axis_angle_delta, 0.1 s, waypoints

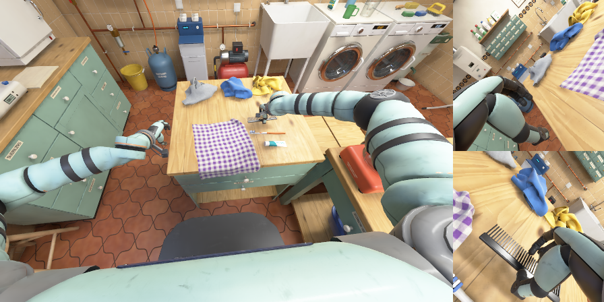R 625 -243 857, -1 0 -100, 100 0 -1, 18, tips 14 18 91, 14 59 91, 5 37 53. L 500 196 932, 33 -6 -94, -93 16 -34, 50, tips 13 -8 104, 18 -71 105, 3 -70 105. Base. Head -6 54. Camera 98 -7 1424, 53 -6 -85, -10 -100 1

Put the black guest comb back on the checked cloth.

right position: -0.4 1.5 0.1; gripper: 0.3; thumb: 0.0 0.4 -0.2; index: 0.0 -0.4 -0.1; middle: 0.0 0.0 0.0
left position: -0.1 0.0 0.0; rotation: -0.14 0.77 0.63 0.2; gripper: 5.0; thumb: 0.0 0.0 0.0; index: 0.0 0.0 0.0; middle: 0.0 0.0 0.0
base: 0.0 0.0 0.0
head: 0.1 -0.3
